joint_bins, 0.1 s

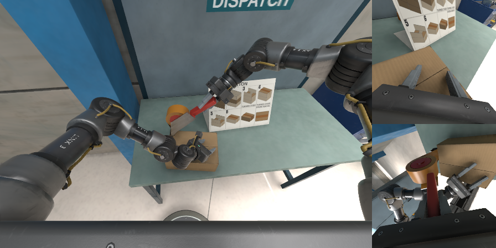R joints 98 26 -108 81 -44 53 -24, 536 -72 1181, -38 67 -64, -4 -70 -71, 22. L joints 72 5 -127 102 9 -53 -86, 477 -113 969, 56 -60 -57, -73 -69 0, 60. Torso joints 899. Base. Head 0 52. Camera 124 1 1589, 62 0 -78, 0 -100 0

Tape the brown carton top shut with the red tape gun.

131 116 129 125 124 124 137 0 128 128 128 128 128 128 128 139 128 128 128 128 128 128
